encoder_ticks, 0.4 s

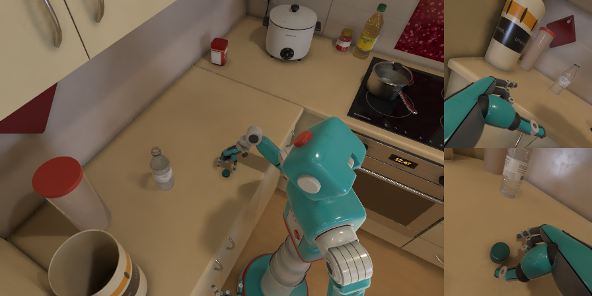R joints -18 12 64 129 62 -89 8, 200 -319 30, 25 43 -87, 87 -50 0, 35, tips 10 0 82, 10 62 83, 4 29 49, -7 26 44, -14 26 39. L joints -3 25 6 113 97 -56 22, 308 92 75, -7 -99 -11, -100 7 4, 47, tips 10 8 81, 10 -69 82, 4 -28 49, -7 -26 44, -14 -26 40. Torso joints 394. Camera 369 265 933, -15 -59 -79, -97 25 0
1840,2183,2772,3515,2754,1035,2135,35,10,0,82,10,62,83,4,29,49,-7,26,44,-14,26,39,2012,2332,2113,3330,3157,1411,2295,47,10,8,81,10,-69,82,4,-28,49,-7,-26,44,-14,-26,40,394

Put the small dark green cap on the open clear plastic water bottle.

1787,2159,2700,3520,2729,1129,2140,36,10,0,82,10,62,82,4,29,49,-7,26,44,-14,26,39,2012,2332,2113,3330,3157,1411,2295,47,10,8,81,10,-69,82,4,-28,49,-7,-26,44,-13,-25,40,394
